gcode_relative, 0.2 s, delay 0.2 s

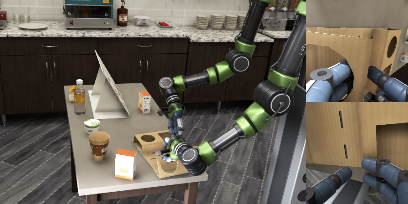R 408 -97 67, -11 33 -94, 30 -89 -34, 13, tips 0 -15 146, 12 14 146, -12 14 146. L 479 60 69, 24 -71 -66, 22 -62 75, 0, tips 0 20 143, 12 6 144, -12 5 143. Base. Camera 670 1296 811, -9 -92 -38, -100 8 6

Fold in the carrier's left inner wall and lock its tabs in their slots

T1 G91 G1 X0.0 Y0.0 Z0.0 A0.0 B0.0 C0.0 S47.8
T2 G91 G1 X4.2 Y-11.9 Z-2.2 A7.2 B2.2 C0.1 S0.0
T2 M100 (thumb) 0.0 -1.0 -0.6
T2 M100 (index) 0.0 3.2 -2.4
T2 M100 (middle) 0.0 3.3 -2.4
